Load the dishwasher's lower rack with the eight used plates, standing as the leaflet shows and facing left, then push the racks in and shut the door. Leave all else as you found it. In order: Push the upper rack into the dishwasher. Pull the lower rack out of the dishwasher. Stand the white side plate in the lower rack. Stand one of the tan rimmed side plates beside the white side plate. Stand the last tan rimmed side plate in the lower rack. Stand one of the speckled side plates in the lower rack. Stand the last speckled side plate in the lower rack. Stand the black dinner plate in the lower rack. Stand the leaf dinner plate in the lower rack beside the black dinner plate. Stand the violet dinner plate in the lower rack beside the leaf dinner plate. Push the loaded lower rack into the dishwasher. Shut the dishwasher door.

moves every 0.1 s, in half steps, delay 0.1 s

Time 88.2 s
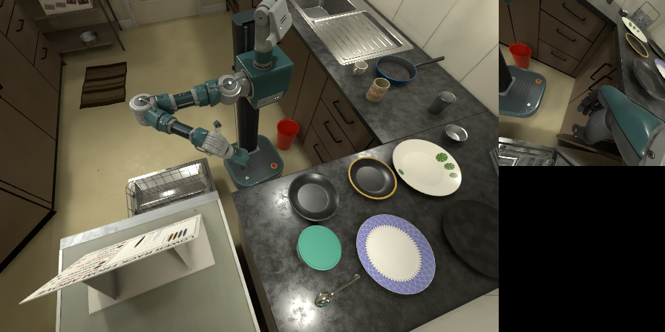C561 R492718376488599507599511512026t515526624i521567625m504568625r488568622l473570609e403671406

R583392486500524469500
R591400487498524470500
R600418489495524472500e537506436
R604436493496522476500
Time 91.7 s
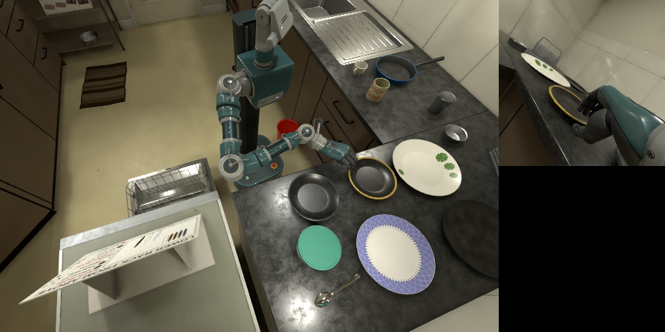C561 R607711368557577470568436464025t515526624i521567625m504567625r488567622l473569609e488701358

R532510484
R532506484
R532506486t499499501i500497500m500497500r500497500l500497500
R522504490i500495500m500495500r500495500l500495500
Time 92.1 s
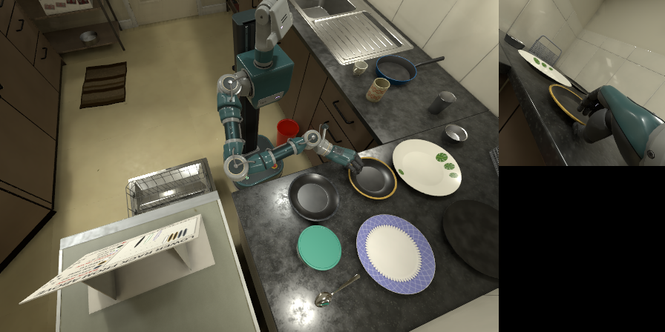C561 R613712365558576470567435464022t516530624i521567625m504567625r488567622l473569609e491702358

R513504495t500496501i500495500m500495500r500495500l500495500
R506502497t500495501i500495500m500495500r500495500l500494500
R504500499i500495500m500495500r500495500l500494500
R506498499i500495500m500495500r500495500l500494500
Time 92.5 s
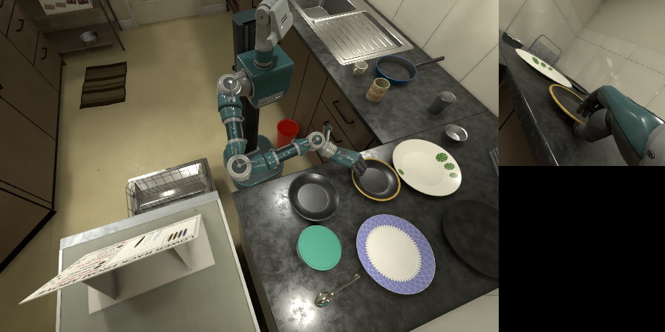C561 R616712363558576470567435464016t515531624i521562625m504561625r488562622l473564609e494701359

R506498499i500495500m500495500r500495500l500494500
R504498499i500495500m500495500r500495500l500494500
R502496502i500494500m500495500r500495500l500495500
R500494502i500494500m500495500r500495500
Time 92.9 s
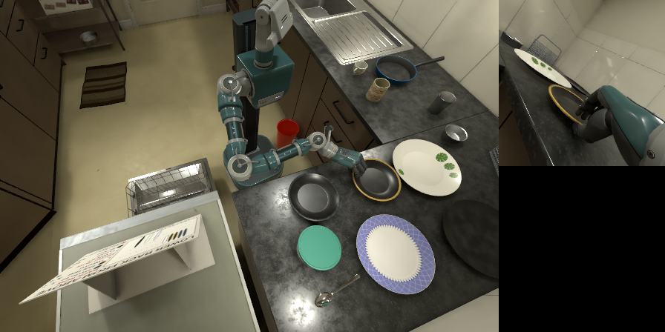C561 R617712363558576470567435464012t516529624i521556626m504555626r488556622l472556610e494701359

R500492502t500511498i500495498m500498499r500495500l500497500e499490496
R498492502t502526491i499490494m500496496e499488496
R499490504t504539482i499484490m500493494
R501482504500500502500t505535481i499483490m501492495r501493497
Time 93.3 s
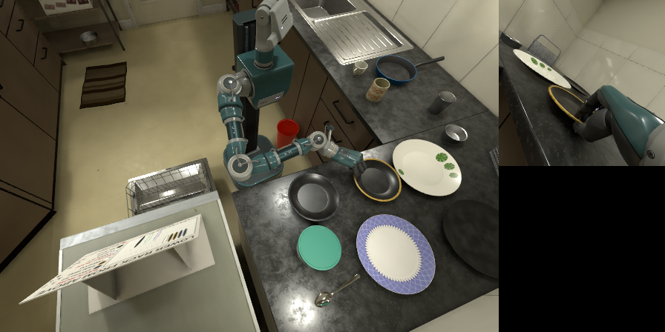C561 R617711363557576470567435464001t515534623i521550624m504551624r488551622l472552610e495699358

R502472502503500506500t505533482i499479489m501491496r501492496l500499500
R506456497509500517500l500498500
R507442495515500528500t504533483i499478489m500491496
R509426496516500534500
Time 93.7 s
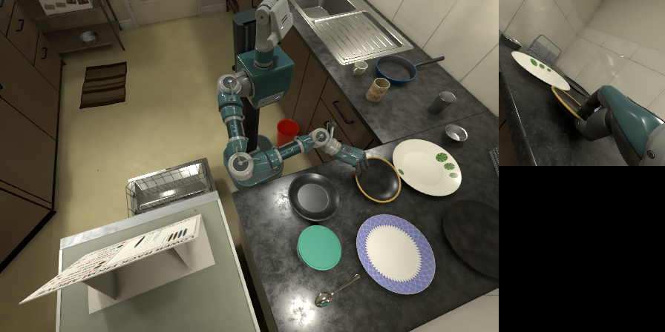C561 R617706362553580472570440462000t516537622i520550624m505549623r487549621l472551610e496693357

R510416498516500534500
R512402498515500526500
R514392497512500520500e535406514
R515390495510500519500t502532483i498476487r501496498e541408523
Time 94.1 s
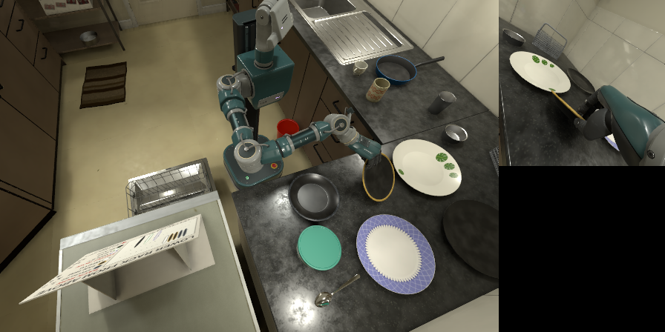C561 R618689361534592482581461457000t517538622i521551625m504549623r488547621l472549610e504672357

R518392497512500522500
R518406499515500528500t501530484i498474485
R516422499516500530500
R511458502510500521500
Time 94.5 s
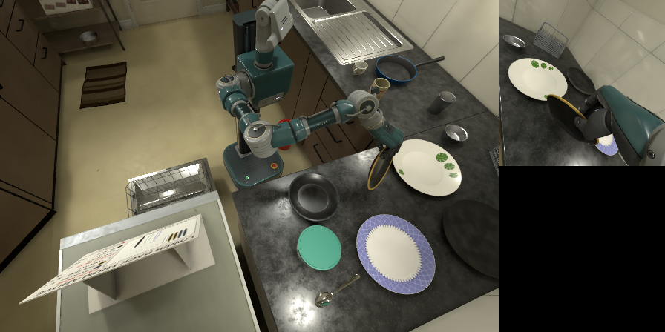C561 R621667360518598491586480454000t517540622i521552626m504549624r488547621l472549610e514654363

R504484501
hold
hold
hold
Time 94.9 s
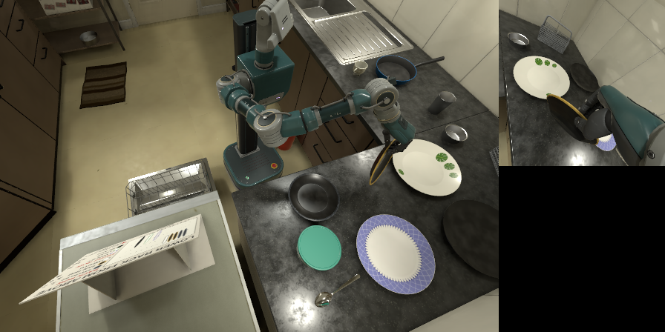C561 R622662360509600496588490453000t517540622i521552625m504549624r488547621l472549610e520649368

Rt500529484i498473484m501491494
R497498505
R489494508
R478486512498500500500
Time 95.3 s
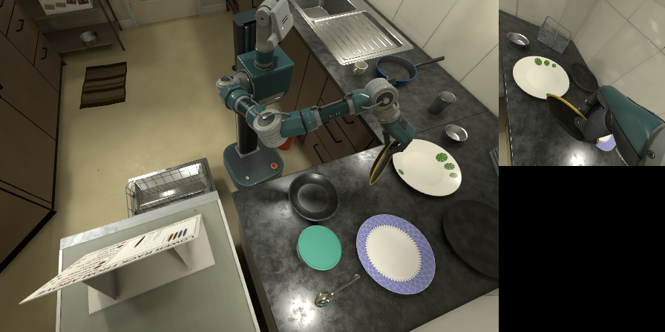C561 R622662360509599496588490453000t517540622i521552625m502548623r488547621l472549610e520649368

R465478519
R448470528496500501500
R433464535496500501500t499529485r501497499
R418458542496500501500e440474485
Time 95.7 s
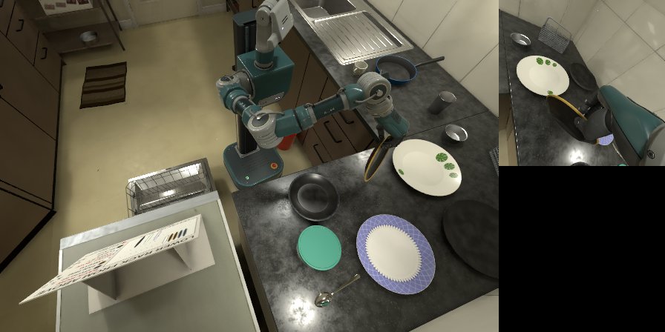C561 R615658364509599494588489453000t517540622i521552625m502548623r488547621l472549610e515647366

R405452548494498503500e433468488
R394450554494498503500e427470491
R388454556494498503500
R382458553496496503500
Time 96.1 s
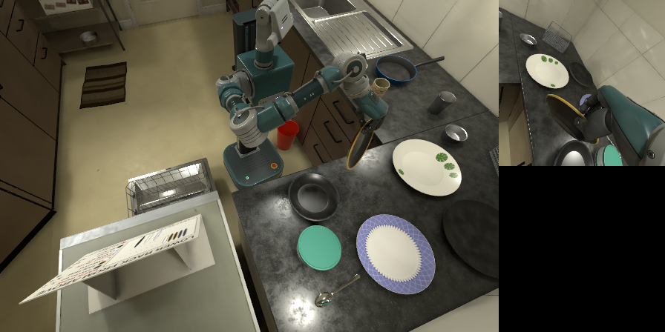C561 R595648373509599490588488454000t517540622i521552625m502548623r488547621l472549610e500641363

R377460550497494505500t498528485i498473484m503491495
R373466548499494504500
R373472550501492506500
R372488544501488506500m499492495
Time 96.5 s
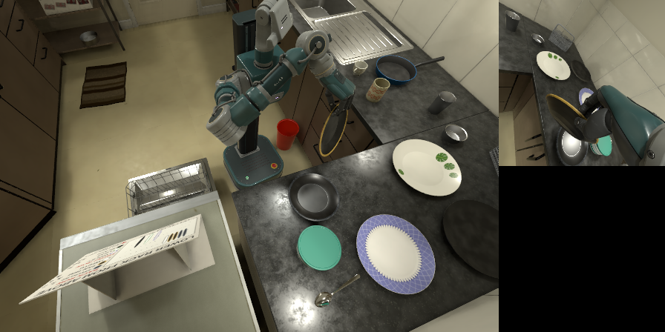C561 R569640383508599487590487458000t517540622i521552625m506549624r488547621l472549610e483638362

R374508536503484507500e402524500
R377532525508482509500
R379550517510480512500
R385568507511478514500
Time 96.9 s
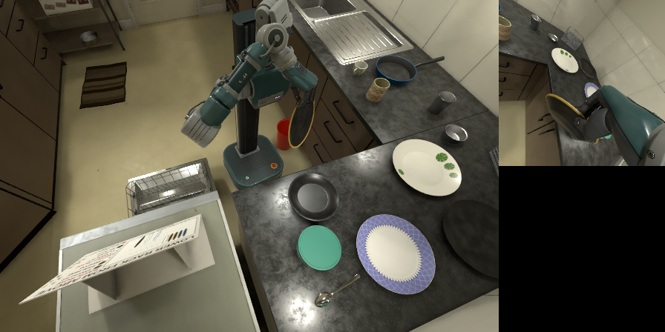C561 R542642390505599490594492467000t517540622i521552625m505549624r488547621l472549610e463643362

R396582501511476514500
R407596493511476514500
R415604483509478517500
R423606478509478517500t497528486i498472483m500491495
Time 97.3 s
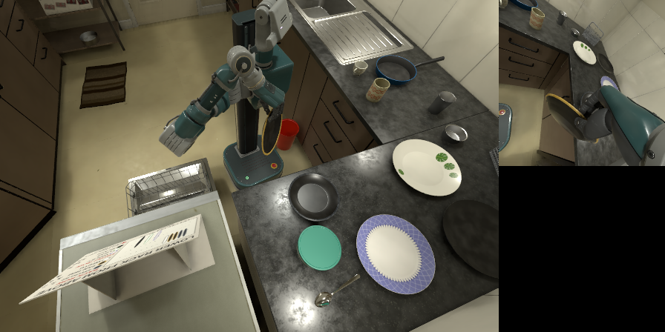C561 R519659389497600497598502482000t517540622i521552625m505549624r488547621l472549610e441662365

R428606477507478517500
R433606478505480517500
R435602480503482516500m503490493
R435598482503484514500
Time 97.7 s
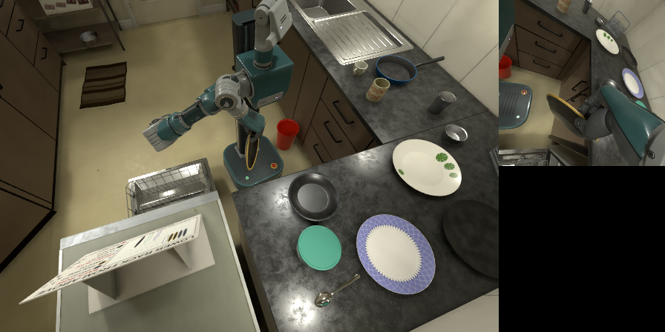C561 R503682384485599501599515498000t516539622i521551625m502549624r488547621l472549610e419675381

R433596480501484514500
R432598476501484514500m501491495e452468592
R434600474499484514500
R432602474497484515500
